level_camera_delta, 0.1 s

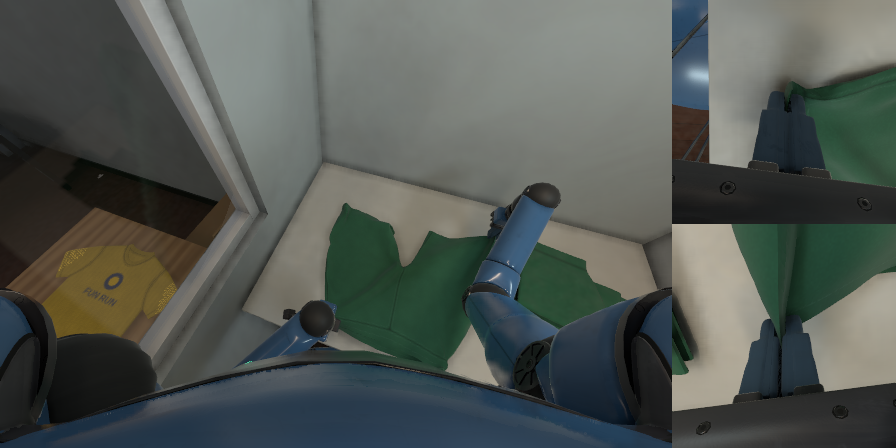R 527 708 414, 4 99 10, -94 0 34, 6. L -29 786 153, 6 98 16, 33 -17 93, 3. Base. Head 0 57. Camera 811, 0 84 54, 100 0 0

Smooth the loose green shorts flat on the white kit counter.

R500495500500500500501 L500500500500500500499 B500500500 E499500
